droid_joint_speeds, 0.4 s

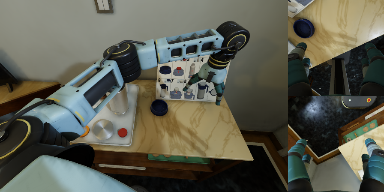R joints -7 115 21 124 118 -86 -50, 365 -304 318, 0 0 -100, 0 100 0, 112, tips 19 -66 131, 19 66 131, -19 66 131, -19 -66 131. L joints 90 13 -78 67 -95 101 -36, 543 42 264, 0 0 -100, 0 -100 0, 112, tips 19 66 131, 19 -66 131, -19 -66 131, -19 66 131. Torso joints 697. Base. Head 34 48. Camera 119 42 636, 55 37 -74, 56 -83 0

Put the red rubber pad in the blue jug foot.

[0.00, 0.00, 0.00, 0.00, 0.00, 0.00, 0.00, 0.00, 0.000, 0.000, 0.000, 0.000, 0.000, 0.000, 0.000, 0.000, 0.000, 0.000, 0.000, 0.000, -0.02, 0.07, 0.00, 0.11, 0.00, 0.00, 0.14, 0.07, 0.000, -0.021, 0.000, 0.000, 0.021, 0.000, 0.000, 0.021, 0.000, 0.000, -0.021, 0.000, 0.000, 0.000, 0.000, 0.000, 0.00, 0.00]
